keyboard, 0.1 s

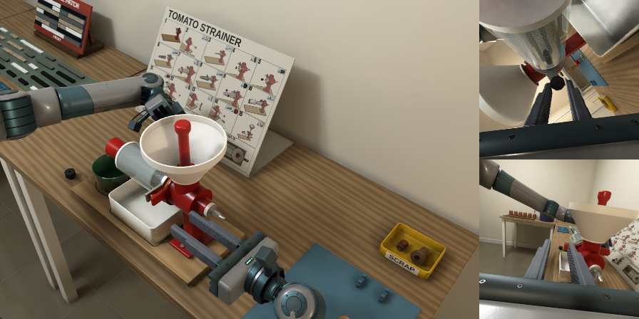R -86 669 595, -76 0 66, 66 0 76, 35. L -96 711 836, 48 17 -86, 32 88 36, 30. Base. Camera 888, 1 65 76, 100 -2 0

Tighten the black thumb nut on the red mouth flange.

L> r8 s1 x1
